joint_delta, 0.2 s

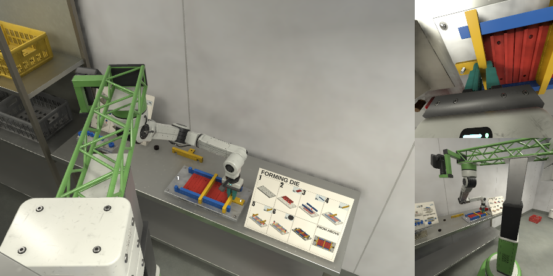R joints 26 50 92 96 -50 -92 -95, 366 -420 50, 0 0 -100, 46 89 0, 16. Torso joints 602. Base. Camera -844 -316 1475, 76 1 -65, 0 -100 -1

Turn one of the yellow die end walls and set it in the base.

R499498501497503503503515 B500500500
